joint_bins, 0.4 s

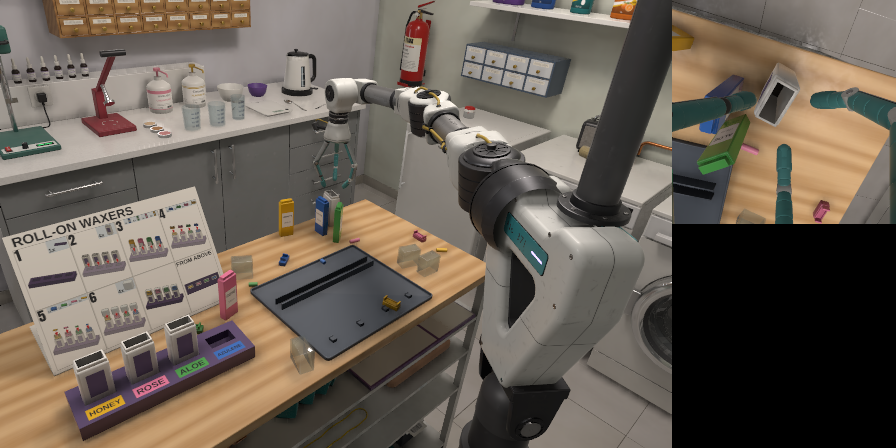R joints 80 96 -93 31 -78 83 -87, 196 -905 149, 0 0 -100, -93 -36 0, 58, tips 0 -36 199, 30 17 199, -30 18 198. Torso joints 439. Base. Camera 395 517 811, -13 -86 -49, -99 11 6

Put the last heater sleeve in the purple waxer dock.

114 122 99 123 167 109 122 93 128 126 128 131 130 129 125 129 129 128 128 128 128
